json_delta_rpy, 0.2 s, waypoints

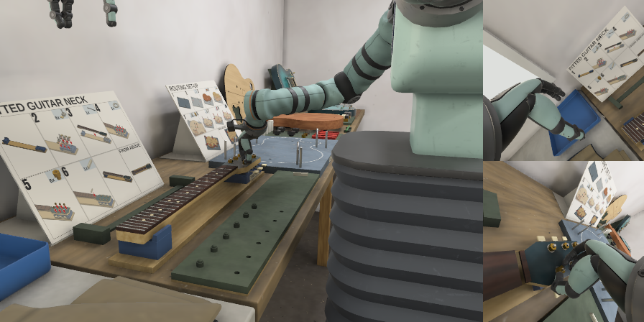R 440 -287 47, 1 0 -100, 55 -84 1, 9, tips 14 24 91, 14 55 92, 6 37 62. L 501 255 389, 0 0 -100, -100 0 0, 70, tips 12 2 105, 18 -80 105, 3 -81 105. Base. Camera 77 774 329, 32 -92 -24, -94 -33 0

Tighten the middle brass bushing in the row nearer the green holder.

{"right": {"position": {"x": 1.1, "y": -0.8, "z": -0.4}, "rotation": {"roll": 0.5, "pitch": 0.1, "yaw": 19.5}, "grip": 0.10, "thumb": {"thumb_x": -0.3, "thumb_y": 0.4, "thumb_z": -0.5}, "index": {"index_x": 0.0, "index_y": -0.2, "index_z": -0.1}, "middle": {"middle_x": 0.0, "middle_y": 0.1, "middle_z": 0.2}}, "left": {"position": {"x": -0.4, "y": -0.6, "z": 0.3}, "thumb": {"thumb_x": 0.1, "thumb_y": 0.0, "thumb_z": 0.0}, "index": {"index_x": 0.0, "index_y": -0.1, "index_z": 0.0}, "middle": {"middle_x": 0.0, "middle_y": -0.2, "middle_z": 0.0}}, "base": {"forward": -0.1, "left": 0.0, "turn_left": 0.0}}
